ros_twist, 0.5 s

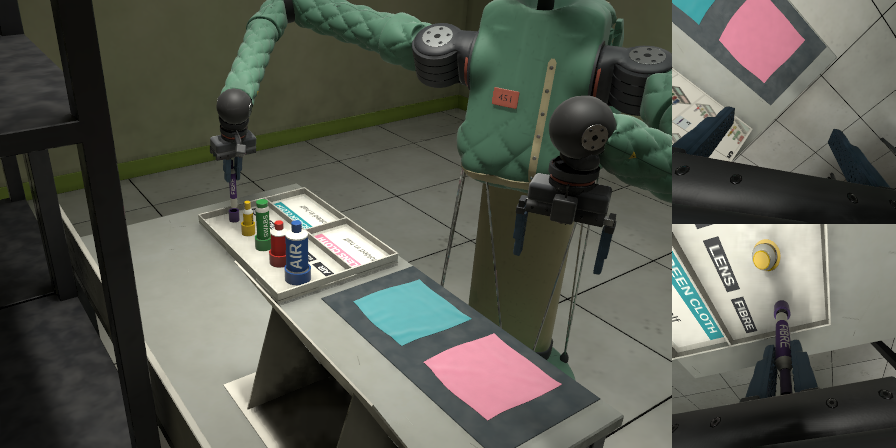R 400 -689 147, -10 -18 -98, 86 -50 0, 17. L 783 203 348, 0 0 -100, 0 100 0, 110. Base. Camera 1736 301 871, -79 -40 -47, -46 89 1

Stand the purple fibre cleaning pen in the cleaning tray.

right_twist: {linear: {x: 0.000, y: -0.003, z: -0.067}, angular: {x: 0.00, y: 0.00, z: 0.00}}
right_gripper: {position: 0.014}
left_twist: {linear: {x: 0.000, y: 0.000, z: 0.000}, angular: {x: 0.00, y: 0.00, z: 0.00}}
left_gripper: {position: 0.110}
cmd_vel: {linear: {x: 0.000, y: 0.000}, angular: {z: 0.000}}
